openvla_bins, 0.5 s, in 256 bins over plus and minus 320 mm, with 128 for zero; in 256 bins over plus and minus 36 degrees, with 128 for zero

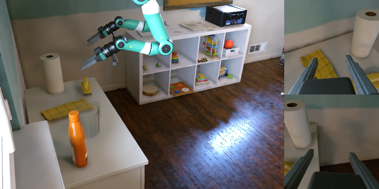R -350 -342 1853, -83 54 13, -19 -49 85, 78. L -320 -158 1534, -86 48 19, -9 -50 86, 60. Base. Camera 1343, 0 -87 -50

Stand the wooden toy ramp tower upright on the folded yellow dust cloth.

128 128 128 128 128 128 247 128 128 128 128 128 128 191 101 94 112
